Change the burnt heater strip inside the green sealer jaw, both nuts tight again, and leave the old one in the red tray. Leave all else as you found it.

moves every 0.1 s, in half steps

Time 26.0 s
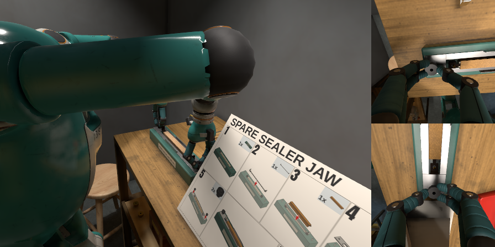C525 R514605397500600500584500555013t500484644i512515645m488513645e511517329 L477605466500600500536500407013t500515644i512486645m488484646e419536513

R501498497498396501500t500529484i500476489m500480491 L497500499498396501500
R499498498498434501500t500532481i500474487m500477489 L496500497498436501500
Rm500476488 L496500495500478500500
Rt500527485i500477489m500480491
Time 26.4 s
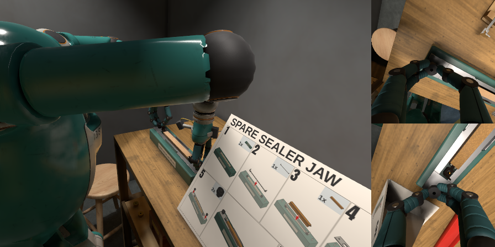C525 R514605397500600500537500593013t500485644i512515645m488514645e511518328 L477605467500600501582500443013t500514644i512486645m488484646e419537513

R499498498500500500500t500522489i500481492m500484493
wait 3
R500492500t500512495i500490496m500492497 L496494497t500482492i500514495m500515495
R504488503500508500500t500500499i500499500m500499500 L499488498498508501500t500501500i500501500m500501500
R504488503500548500500t500499500i500501500m500501500 L499488498498550501500t500501500i500499500m500499500
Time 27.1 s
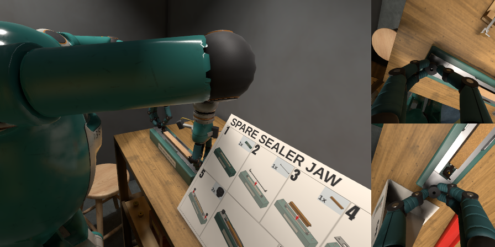C525 R515605397500600500539500592015t500483644i512516646m488514645e511518328 L477604467500600500581500442014t500515644i512485646m488483646e419537513

R501488502499590498500t500498500i500503500m500503500e496482506 L499490498500596500500t500502499i500498499m500498499e500484500
R500494500499612498500t500498500i500504500m500504500e495480509 L499494498500616500500t500502499i500497499m500497499
R499500503500616500500m500504500 L500500500500620500500t500505500i500495500m500496500
R499504503501616502500t500498499 L498504501500620500500t500506501i500494500
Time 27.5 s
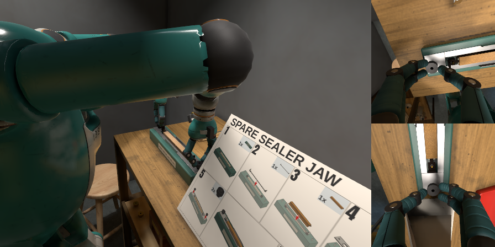C525 R515603397500600499592500540022t500479645i512520646m488518645e511515330 L477603466500600500516500401021t500519644i512482645m488480646e419535513

R499502503500614500500e498488505 L498500501500620500500i500495501
R499500503499614498500 L497500499500620500500t500503501
R499498503499614498500 L498500501500620500500m500499500
R500500500500616500500i500501500m500502500e496486506 L499500503500620500500
